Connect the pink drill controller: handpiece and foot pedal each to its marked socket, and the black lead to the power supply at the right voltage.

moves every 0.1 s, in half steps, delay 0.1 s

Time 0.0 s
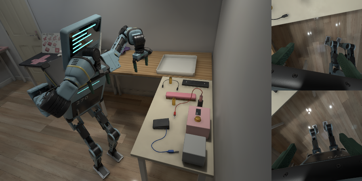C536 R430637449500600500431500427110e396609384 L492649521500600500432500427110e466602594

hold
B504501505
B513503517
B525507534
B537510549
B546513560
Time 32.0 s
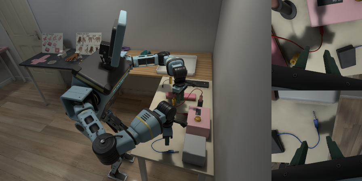C536 R517689386499600500495500400047e451643346 L552685459506600494433499425036e536641537

R512514499 L491492529495530497505
R510514498 L495494529493530497500
R510514498 L498496528492530498500e494500546
R510514498 L500496529492532498500
R507514499500502500497 L503494530492530498500
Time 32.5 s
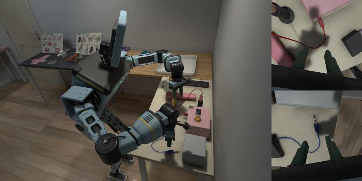C536 R520694386499600500494500400044e453644347 L550683467506599485413498450041e535642549

R507514499500502500507 L504494533492530498500
R507516499 L503496535492530498504
R506516501 L505496536492530498500
R504516500 L506496538493530497500
R504518500 L508496539493530497500
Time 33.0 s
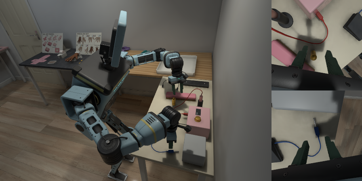C536 R522697386499600500493500400041e454646348 L551681475503597477403497474045e532644561

R504518500498500499503 L509498537492530498500
R503518499 L511498536492530498500
R503516499500502500494 L511500536492528498505
R501516498 L513500533494526499500e484498530
R501512498500500500494 L513500528494522499500
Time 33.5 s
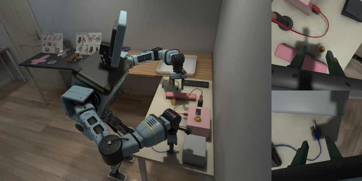C536 R523702386499600500493500400043e455649349 L554681486498595469400498502049e527646572

R503510499 L511500523496516498500
R500512500 L507504519498512499500
R500504500 L507498512498508499500
R500502500 L505500509498506499500
R500502500500500500503
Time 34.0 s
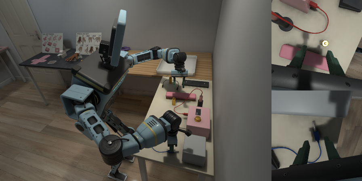C536 R523705385499600500493500400037e455649349 L557681492494594466401500517050e525646576

hold
R500500500500500500496
hold
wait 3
R500502500
R500508500
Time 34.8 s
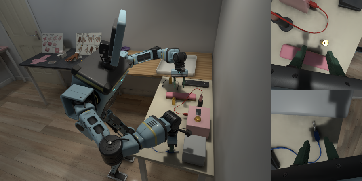C536 R523705385499600500493500400036e455649349 L557681492494594466402500518050e525646577

R500512500
R500512500
R500512500
R500514500
R500514500
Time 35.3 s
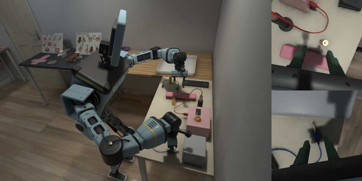C536 R523707385499600500493500400036e455650349 L557681492494594466402500518050e525646577

R500512500
R500510500
R500512500
R500512500
R500512500
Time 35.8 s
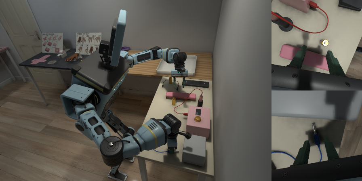C536 R523711385499600500493500400036e455652350 L557681492494594466402500518050e525646577

R501510498
R499510497
R500510500
R499512502
R499510502
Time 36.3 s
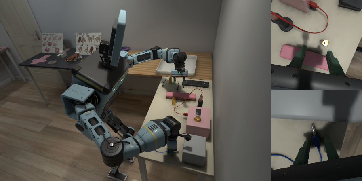C536 R523714385499600500493500400036e455653350 L557681492494594466402500518050e525646577

R500506500
hold
R500502500
hold
R500502500
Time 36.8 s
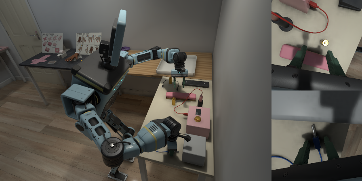C536 R523715385499600500493500400036e455654350 L557681492494594466402500518050e525646577

hold
R498502499
hold
R500502500
R502502501
R502504501
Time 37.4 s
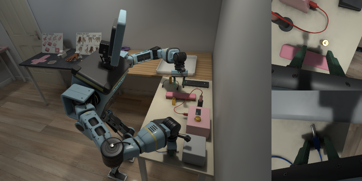C536 R523716385499600500493500400036e454654350 L557681492494594466402500518050e525646577

hold
R500500500
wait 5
R500500500500500500486
hold
hold
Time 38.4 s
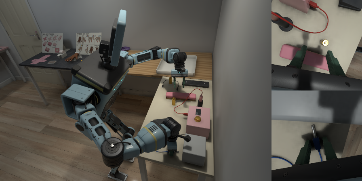C536 R523716385499600500493500400023e455654350 L557681492494594466402500518050e525646577

hold
R500498500500500500478
hold
hold
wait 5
R500496500
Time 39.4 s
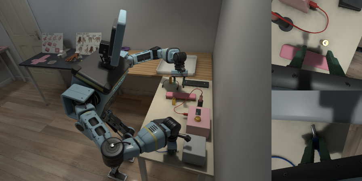C536 R523716385499600500493500400013e455654350 L557681492494594466402500518050e525646577

R502490501
R501478503
R501468507
R503466512
R504470520
